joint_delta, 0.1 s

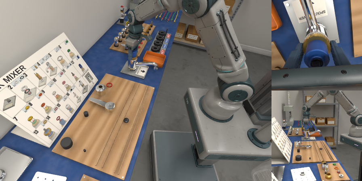R joints 12 37 -36 99 27 53 149, 476 -321 102, 1 0 -100, 47 88 0, 53. Torso joints 532. Camera 499 431 641, -6 -66 -75, -100 -1 9

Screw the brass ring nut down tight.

R500500500500500500500515
